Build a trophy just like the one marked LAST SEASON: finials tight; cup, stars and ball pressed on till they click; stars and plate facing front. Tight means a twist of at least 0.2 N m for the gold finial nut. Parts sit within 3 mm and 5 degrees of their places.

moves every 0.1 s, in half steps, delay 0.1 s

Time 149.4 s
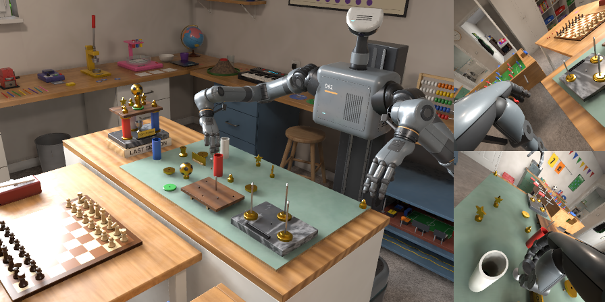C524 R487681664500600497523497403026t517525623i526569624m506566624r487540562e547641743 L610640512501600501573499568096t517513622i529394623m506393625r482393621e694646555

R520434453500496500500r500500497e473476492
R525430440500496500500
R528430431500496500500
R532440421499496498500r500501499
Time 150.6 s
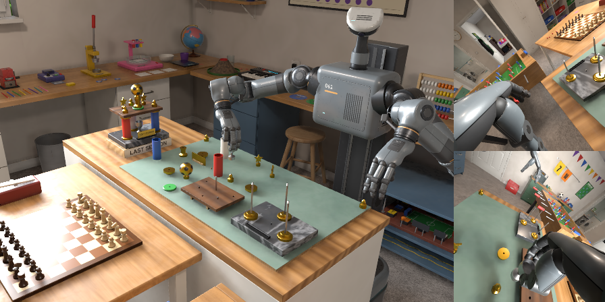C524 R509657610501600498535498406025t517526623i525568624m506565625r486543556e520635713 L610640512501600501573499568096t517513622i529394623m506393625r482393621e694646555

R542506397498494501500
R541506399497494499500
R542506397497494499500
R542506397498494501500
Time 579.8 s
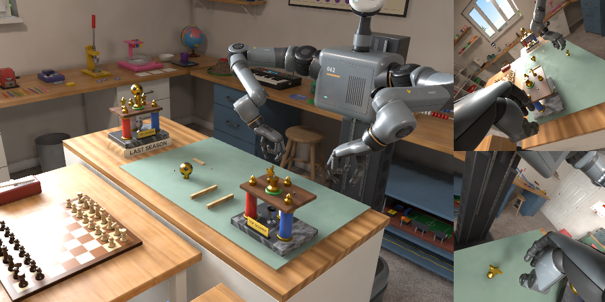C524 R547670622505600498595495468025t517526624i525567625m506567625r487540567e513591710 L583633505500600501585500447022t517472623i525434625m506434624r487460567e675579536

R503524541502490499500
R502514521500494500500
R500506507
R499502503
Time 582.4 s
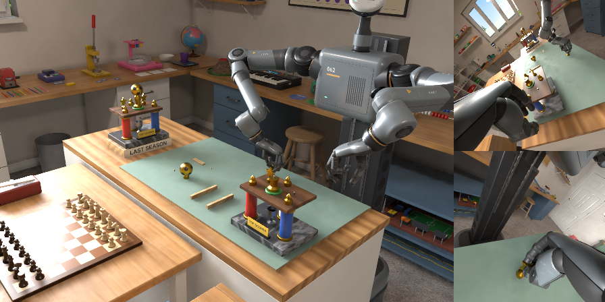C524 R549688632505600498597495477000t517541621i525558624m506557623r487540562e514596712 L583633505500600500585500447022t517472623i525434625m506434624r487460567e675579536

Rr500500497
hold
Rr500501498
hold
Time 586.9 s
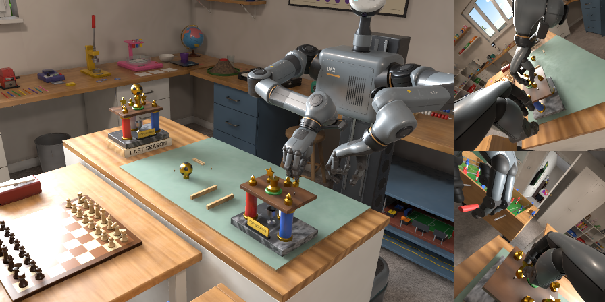C524 R556643532495600493432491428000t517541622i524558624m506556623r487542557e532601635 L583633505500600500585500447022t517472623i525434625m506434624r487460567e675579536

hold
hold
R499506503499500503500
R499514503498502504500
R501520502498502504500
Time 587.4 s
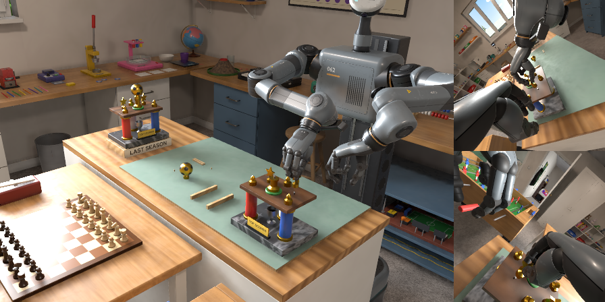C524 R556645532494600493431490428000t517541622i524558624m506556623r486543557e532602635 L583633505500600500585500447022t517472623i525434625m506434624r487460567e675579536

R501522502498500504500
R501520502e499504503
R499516503498500501500e498500501
R498510501
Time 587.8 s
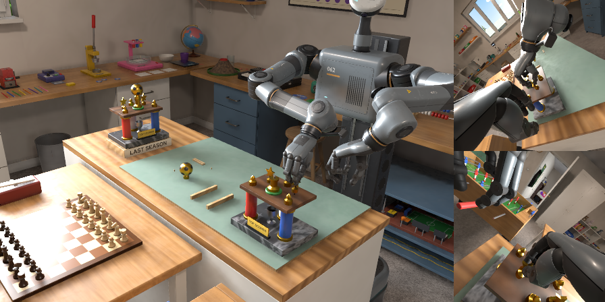C524 R556649532491599492431488428000t517541622i524558624m506556623r486543557e532603636 L583633505500600500585500447022t517472623i525434625m506434624r487460567e675578536

R500506500
hold
hold
hold
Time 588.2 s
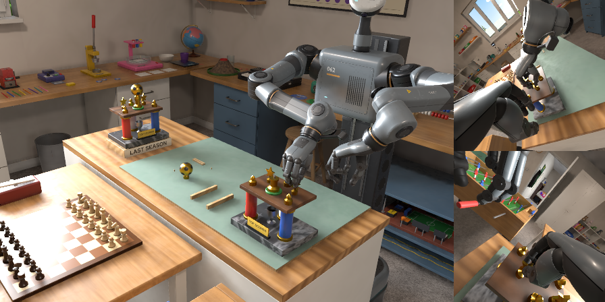C524 R556650532491599491431488428000t517541622i524558624m506556623r486543557e532604636 L583633505500600500585500447022t517472623i525434625m506434624r487460567e675579536

R500506500
R500514500
R501518502
R498524501
R498524501
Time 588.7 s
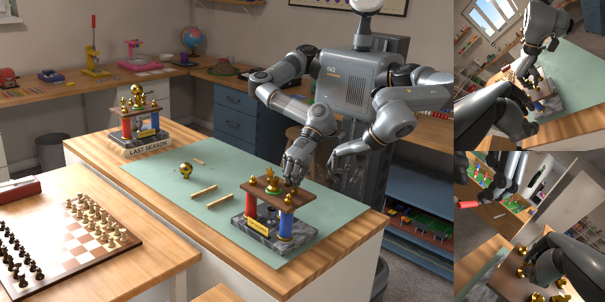C524 R556651532491599490431487428000t517541622i524558624m506556623r486543557e532604636 L583633505500600500585500447022t517472623i525434625m506434624r487460567e675578536

R498524501
hold
Rt503525488m500488494
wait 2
R498510501
R498498501
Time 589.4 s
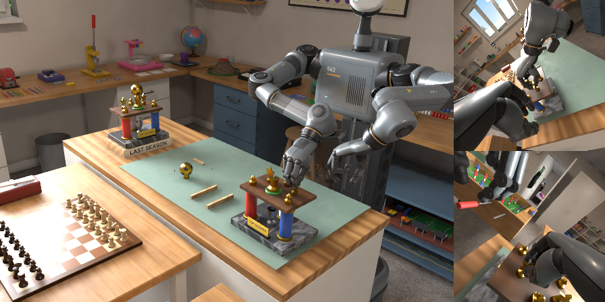C524 R556651532491599490431486428000t517541622i525558624m506557623r486543557e532605636 L583633506500600500585500447022t517472623i525434625m506434624r487460567e675579536

R497494499
R498490501
hold
R500490500
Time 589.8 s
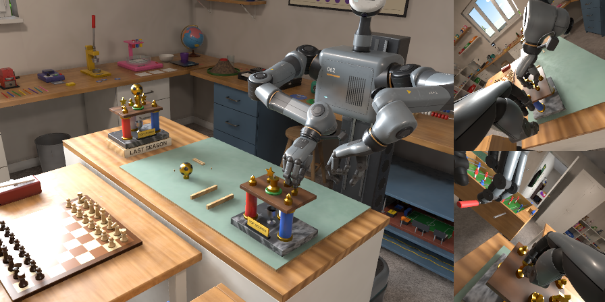C524 R556651532492599492431488428000t517541622i525558624m506557623r486543557e532604636 L583633505500600501585500447022t517472623i525434625m506434624r487460567e675579536

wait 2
R498494501t502513495i499493498m500494497
R498498501t500501500i500501500m500501500
R499494503t500499500
R501492502i500502500m500502500
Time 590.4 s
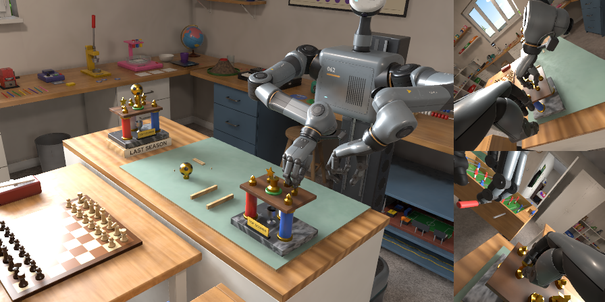C524 R556650532491599491431487428004t517539623i525560624m506558624r486543557e532604636 L583633505500600500585500447022t517472623i525434625m506434624r487460567e675578536

R500494500t500499500i500502500m500502500
Rt500498500i500503500m500503500
Rt500491500i501506500m500506500r500499504
R501500502t500490500i500504500r500499505
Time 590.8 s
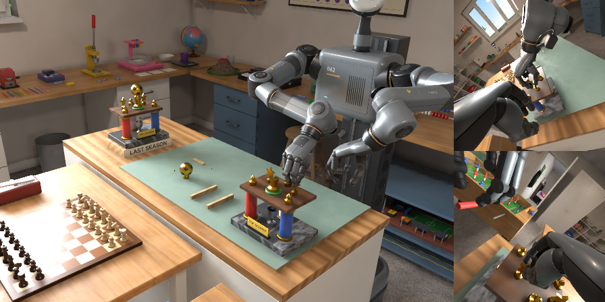C524 R556649532491599491431488428011t517535623i525563624m506562624r486543558e532604636 L583633505500600500585500447022t517472623i525434625m506434624r487460567e675579536

Rm500504501r500499505
Rt500497501r500499505
R498498501t500496501i500503501m500504501r500499504
R498492501t500491501i501509501m500509500r500499504
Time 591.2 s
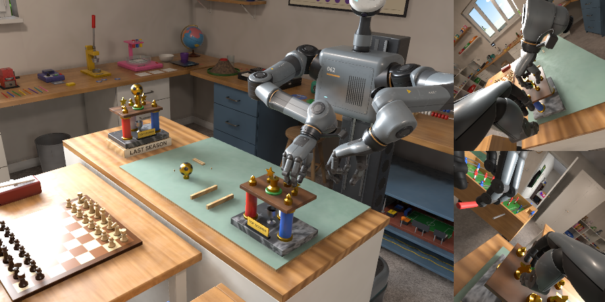C524 R556649532491599491431488428023t517527623i525566624m506566625r487541565e532604636 L583633505500600500585500447022t517472623i525434625m506434624r487460567e675579536

R496482505t500487500i501514500m500514500
R487470516t500483500i502516500m500516500
R474462527502500499500t500485500i501515500m500515500e472480526
R457468543t500490500e460482541
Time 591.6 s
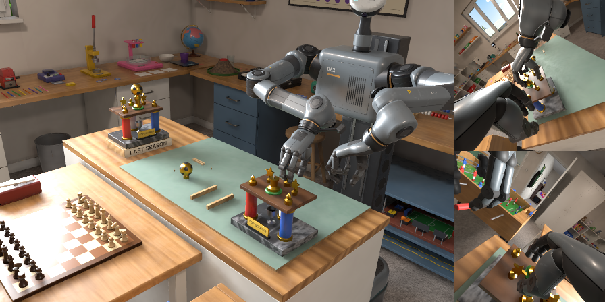C524 R553643535492599491431488428059t517509624i527585625m506585625r487540567e528601639 L583633505500600501585500447022t517472623i525434625m506434624r487460567e675579536

R442480560502502499500e452492561
R433500569e450502574
R428512572502500496500e453504581
R428520572e460506584
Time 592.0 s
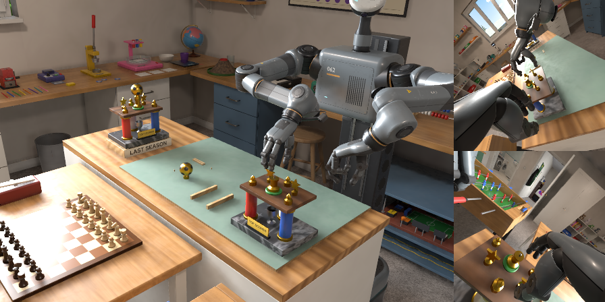C524 R540641548492599492431489429067t517505624i527589625m506589625r487540567e520601650 L583633505500600501585500447022t517472623i525434625m506434624r487460567e675579536

R429524574502502499500e467506587
R431528573502502499500e474506587
R429530571503500498500e480502585
R428528572503500498500e484494585
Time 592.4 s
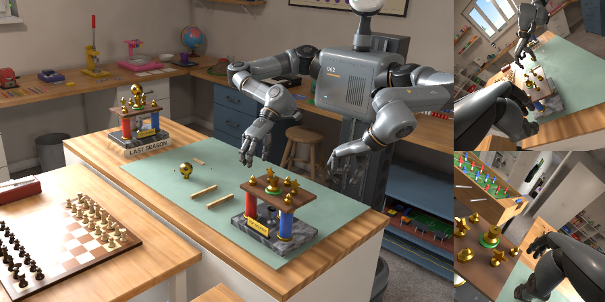C524 R523648566494600493430491429068t517505624i527589625m506589625r487540567e512602674 L583633505500600501585500447022t517472623i525434625m506434624r487460567e675578536

R429528574
R429528574502502499500
R429528571503502498500
R429528571
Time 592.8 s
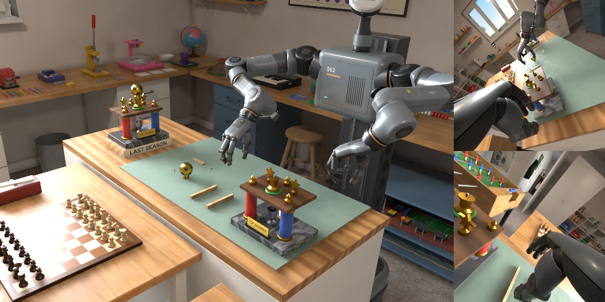C524 R507654582496600495429493429068t517505624i527589625m506589625r487540567e511601693 L583633505500600500585500447022t517472623i525434625m506434624r487460567e675579536

R429528571e508480574
R429528574502502499500e510474565
R429528574
R429530571502500496500
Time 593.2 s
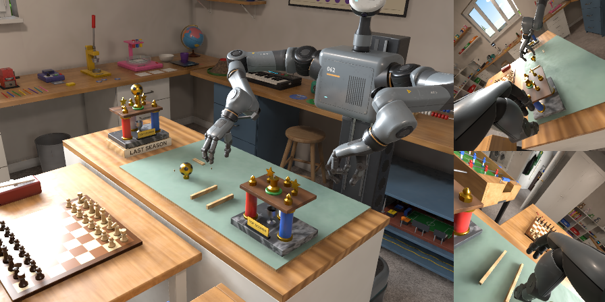C524 R493660596496600496429495430068t517505624i527589625m506589625r487540567e512597704 L583633505500600501585500447022t517472623i525434625m506434624r487460567e675579536

R429528571
R428528572502502499500
R431528573502502499500
R433528569
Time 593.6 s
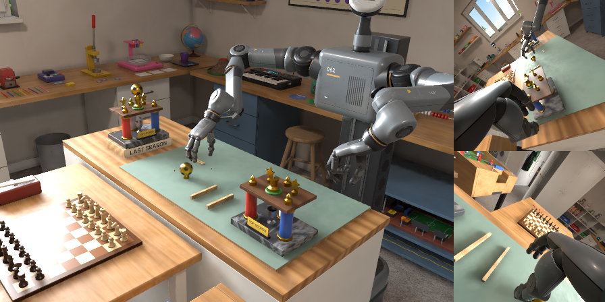C524 R477666612498600497429497430068t517505624i527589625m506589625r487540567e515593715 L583633505500600500585500447022t517472623i525434625m506434624r487460567e675579536

R438528563502502499500
R451524549e505490511
R464520536e501492504
R480512520
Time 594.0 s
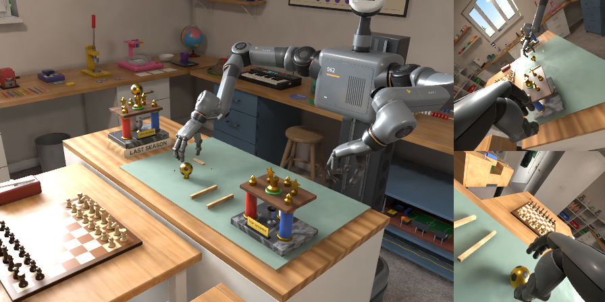C524 R465672624499600498428498431068t517505624i527589625m506589625r487540567e518591720 L583633505500600500585500447022t517472623i525434625m506434624r487460567e675579536

R494506509
hold
R500500500
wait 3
R499510496i500501500
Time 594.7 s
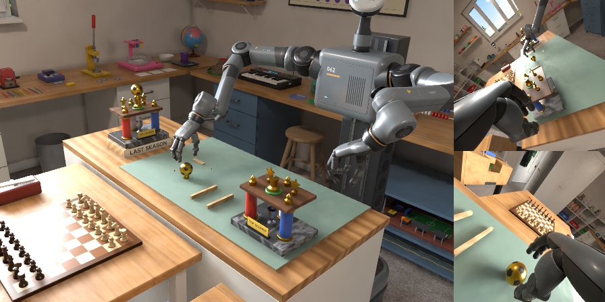C524 R463674626499600498428498431068t517505624i527589625m506589625r487540567e518591720 L583633505500600500585500447022t517472623i525434625m506434624r487460567e675579536

R498520494t500509500i500497500m500496500r500500499
R497532495t500502500i500499500m500498500r500499500
R495542496t500505500i500498500m500497500r500500499
R498542497t500498500i500499500m500499500r500500501
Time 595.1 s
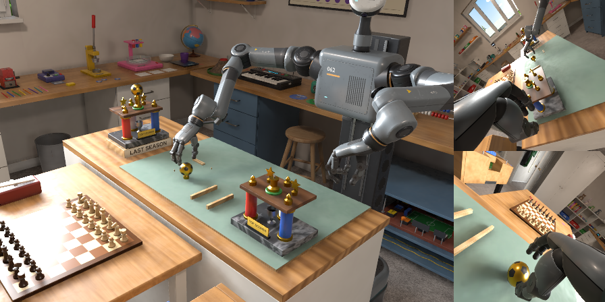C524 R463679625499600498428498431061t517509624i527587625m506587625r487540567e517595718 L583633505500600500585500447022t517472623i525434625m506434624r487460567e675579536

R499534498t500501500m500497500
R500520500500500500500t500503500i500496500m500495500
R500508500m500495500
Rt500504500i500497500m500495500
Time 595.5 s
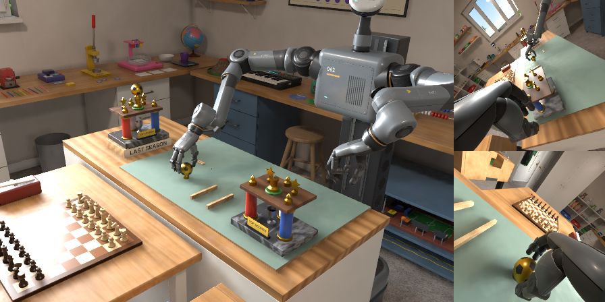C524 R462685624499600498428498431058t517510624i527586625m506584625r487540567e517599717 L583633505500600500585500447022t517472623i525434625m506434624r487460567e675579536

R500502500t500503500i500496500m500495500
Rt500503500i500496500m500495500
Rt500499500i500495500m500499500
Ri500495500
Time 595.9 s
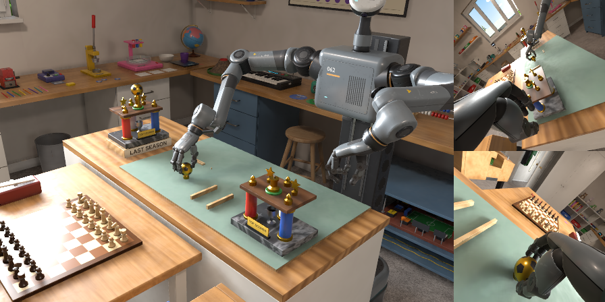C524 R462686625499600498428498431050t517512624i527580625m506578625r487540567e517599716 L583633505500600500585500447022t517472623i525434625m506434624r487460567e675579536

Ri499494500
Ri500499500m500499500
R501496502t501513499i500495499m500494499r500500498
R503490501t502526496i499489498m500488497r500500497
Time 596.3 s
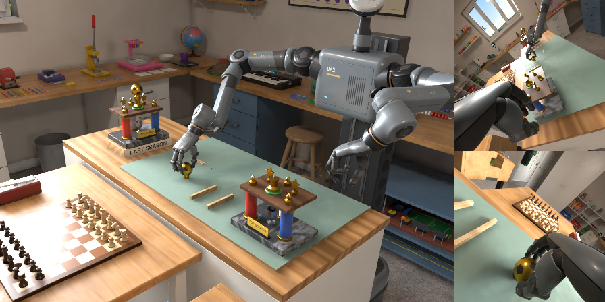C524 R462686624499600498428498431050t517510624i526577625m506578625r487540567e517599716 L583633505500600500585500447022t517472623i525434625m506434624r487460567e675579536

R504478495500498500500t502534492i499484496m500484495r500500497
R510466486500494500500r500500497
R524458472500488500500t503534491i499482496m500482494r500500497
R536454457500482500500r500500497
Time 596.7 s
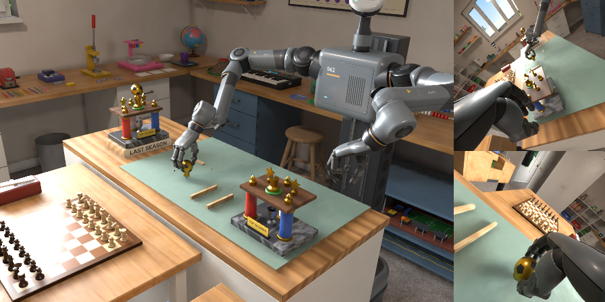C524 R464680622499600498430498428046t516514624i526576624m506577625r487540563e516595717 L583633505500600500585500447022t517472623i525434625m506434624r487460567e675579536

R549452444500476500500r500500497
R558452435500472500500
R560452431500470500500m500482495r500501497e488482472 Le500500500
R561452429500470500500
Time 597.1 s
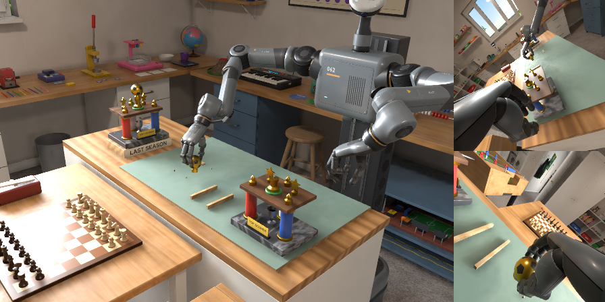C524 R473671612499600498443498418046t516514624i526576625m506576624r487540560e515593714 L583633505500600500585500447022t517472623i525434625m506434624r487460567e675579536

R561454429499470498500
R562454430499470498500r500501498
R561452429500470500500
R561452429500472500500
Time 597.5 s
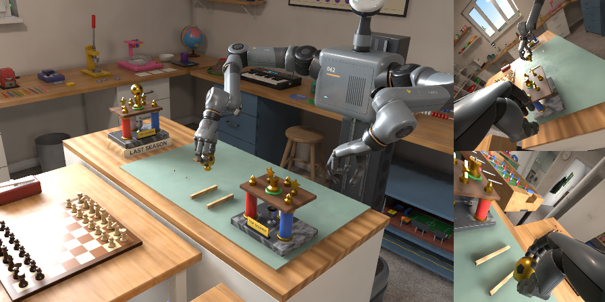C524 R489659594499600498466498406046t516514624i526576625m506576625r487542557e512590704 L583633505500600500585500447022t517472623i525434625m506434624r487460567e675579536

R562452430500472500500e489488447 Le500500500
R562452430500470500500e490486445
R561452429500470500500e492490441
R561454429499470498500e495492438
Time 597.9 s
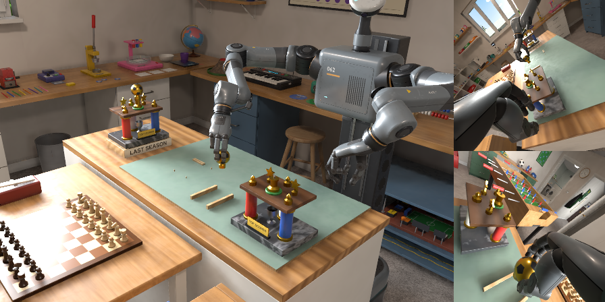C524 R501650580499600498485498401046t516514624i526576625m506576625r487542556e510588695 L583633505500600500585500447022t517472623i525434625m506434624r487460567e675578536

R561454429499470498500e501490432
R559452430500472500500
R560452431500472500500
R562454430499470498500t505534491r500501500
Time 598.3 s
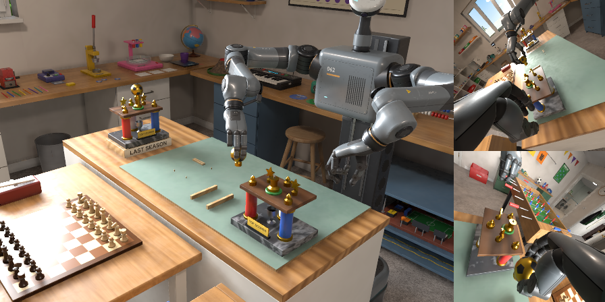C524 R514640564500600498508498400046t516514624i526576625m506576625r487542556e510586680 L583633505500600500585500447022t517472623i525434625m506434624r487460567e675579536

R562462427499468498500
R564466426498470501500
R562476427498470501500e531494417 Le500498500
R558484432500472500500
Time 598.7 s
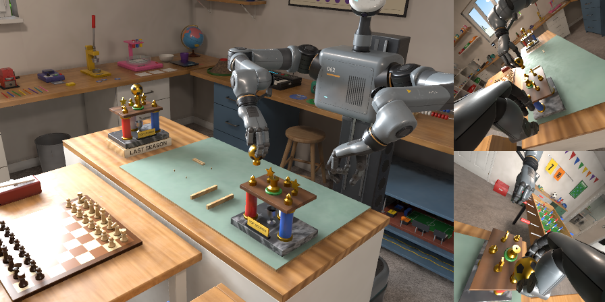C524 R528631549501600498531498405045t517514624i526576625m506576625r486543556e513586662 L583633505500600500585500447022t517472623i525434625m506434624r487460567e675579536

R547490447500478500500
R533496463497484499500
R517498479497492499500
R506500491
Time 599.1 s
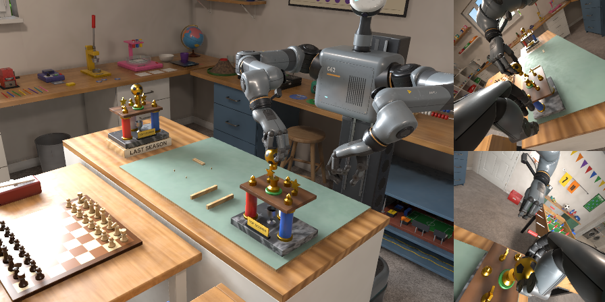C524 R539629536502600498548498412045t517514624i526576625m506576625r486543556e520586647 L583633505500600500585500447022t517472623i525434625m506434624r487460567e675578536

hold
hold
hold
hold
hold
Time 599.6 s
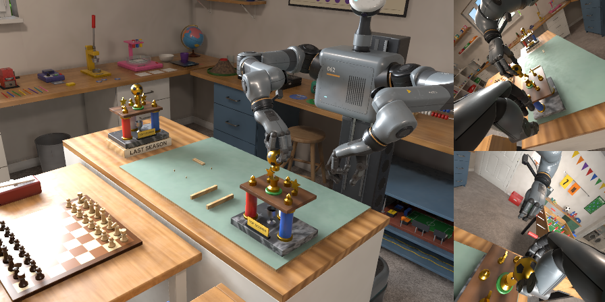C524 R539629535502600498548497412045t517514624i526576625m506576625r486543556e521586646 L583633505500600500585500447022t517472623i525434625m506434624r487460567e675578536

R501506502501498502500
R501514502
R500522500501500502500
R500524500
R498520501501500502500
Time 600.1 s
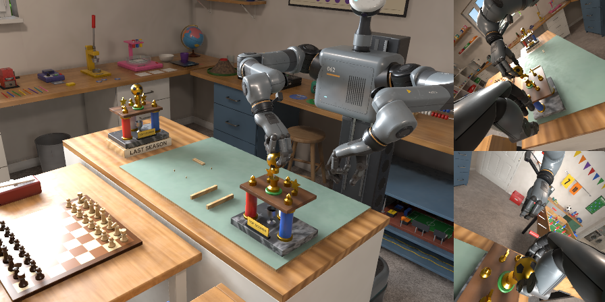C524 R539632535500600498549498413045t517514624i526576625m506576625r486543556e521587646 L583633505500600500585500447022t517472623i525434625m506434624r487460567e675578536

R498516501t502534491
R499510503
R501504502
hold
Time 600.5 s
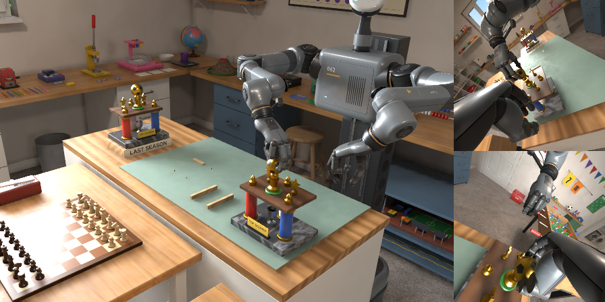C524 R539636535500600499549499413045t517514624i526576625m506576625r486543556e521589646 L583633505500600500585500447022t517472623i525434625m506434624r487460567e675578536

R498500501
hold
hold
hold
hold
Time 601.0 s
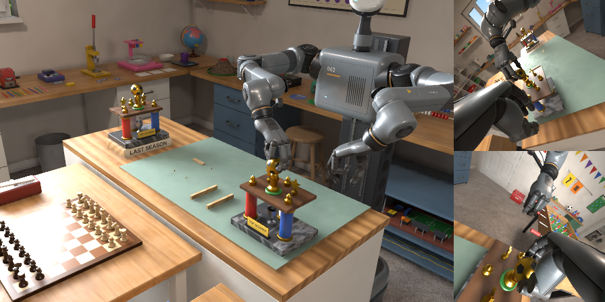C524 R539636535500600499549499413045t516514624i526576625m506576625r486543556e521589646 L583633505500600500585500447022t517472623i525434625m506434624r487460567e675578536

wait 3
R498506501
R498514501
R498520501
R498526501
Rt504534491m500482494
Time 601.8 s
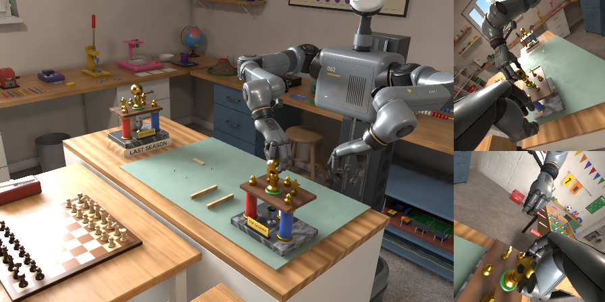C524 R540636535500600498549498413046t516514623i526576624m506576625r486543556e521590646 L583633505500600500585500447022t517472623i525434625m506434624r487460567e675578536

R497526502
hold
hold
hold
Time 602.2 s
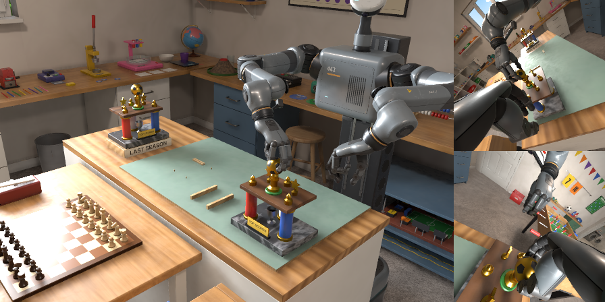C524 R540637535500600497549498413046t516514623i526576624m506576624r486543556e521590646 L583633505500600500585500447022t517472623i525434625m506434624r487460567e675578536

hold
R496510501e499492503
R496498501e500490500
R497494502e498492504
R497490502e498496504
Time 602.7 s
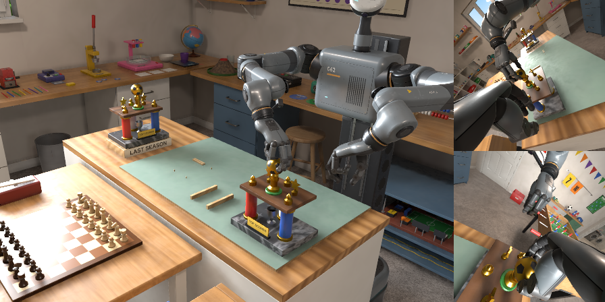C524 R540636535500600499549499413046t516514623i526576624m506576624r486543556e521589646 L583633505500600500585500447022t517472623i525434625m506434624r487460567e675578536

hold
R497490502
hold
hold
R497494502t501518498i499491499m500491498
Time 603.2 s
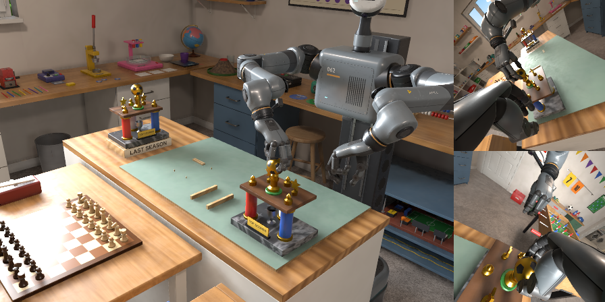C524 R540636535500600499549499413046t517514623i526576625m506576624r486543556e521589646 L583633505500600501585500447022t517472623i525434625m506434624r487460567e675579536

R497498502t499500500i500499500m500499500
R497494502t500499500i500501500m500501500
R497492502t500499500i500501500m500501500
R498492501t500498500i500501500m500501500
R498494501t500497500i500502500m500502500
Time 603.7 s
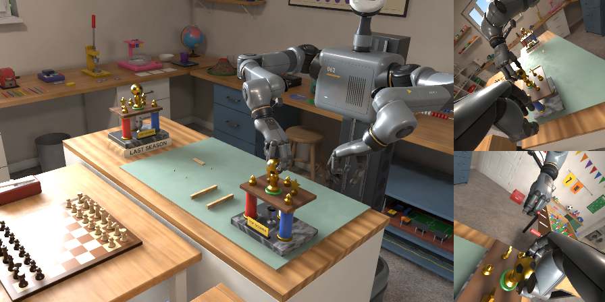C524 R539636535500600499549499413050t516513623i526579625m506579625r486543556e521588646 L583633505500600500585500447022t517472623i525434625m506434624r487460567e675579536

Rt500493500i501508500m500508500r500499504
Ri501510500m500508500r500497506
Ri501506500m500505500r500497507
Rt501499500i500501500r500499505
